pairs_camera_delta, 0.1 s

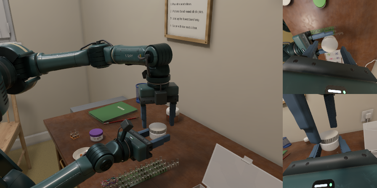R 58 127 759, 81 -21 55, 58 27 -77, 51. L 51 87 737, 2 94 35, 99 -7 13, 74. Camera 525, -2 -94 -35

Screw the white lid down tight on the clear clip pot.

R: position x=+0 y=+0 z=+0 rotation rx=-0.1 ry=+0.1 rz=+0.0 grip=-10 | L: position x=+0 y=+0 z=+0 rotation rx=-0.1 ry=-3.7 rz=-1.4
